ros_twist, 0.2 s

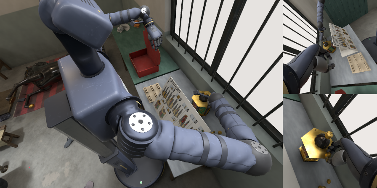R 575 -151 953, -1 0 -100, 91 41 -1, 14, tips 15 33 124, 23 62 125, 6 62 125, -10 40 64, -21 39 58. L 471 296 1188, 0 -7 -100, -1 100 -7, 7, tips 16 -31 125, 16 -62 126, 7 -44 74, -10 -40 66, -21 -39 59. Base. Camera 52 -373 1733, 21 57 -79, 85 -51 -14

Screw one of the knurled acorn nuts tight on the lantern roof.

right_twist: {linear: {x: 0.004, y: -0.002, z: 0.002}, angular: {x: -0.01, y: 0.02, z: -1.68}}
right_gripper: {position: 0.000}
right_thumb: {thumb_x: 0.000, thumb_y: 0.000, thumb_z: 0.000}
right_index: {index_x: 0.001, index_y: -0.010, index_z: 0.000}
right_middle: {middle_x: 0.000, middle_y: 0.000, middle_z: 0.000}
right_ring: {ring_x: 0.000, ring_y: 0.000, ring_z: -0.014}
right_little: {little_x: 0.002, little_y: 0.000, little_z: -0.008}
left_twist: {linear: {x: 0.000, y: 0.000, z: 0.000}, angular: {x: 0.00, y: 0.00, z: 0.00}}
left_gripper: {position: 0.006}
left_thumb: {thumb_x: 0.000, thumb_y: 0.000, thumb_z: 0.000}
left_index: {index_x: 0.000, index_y: 0.000, index_z: 0.000}
left_middle: {middle_x: 0.000, middle_y: 0.000, middle_z: 0.000}
left_ring: {ring_x: 0.000, ring_y: 0.000, ring_z: 0.000}
left_little: {little_x: 0.000, little_y: 0.000, little_z: 0.000}
cmd_vel: {linear: {x: 0.000, y: 0.000}, angular: {z: 0.00}}
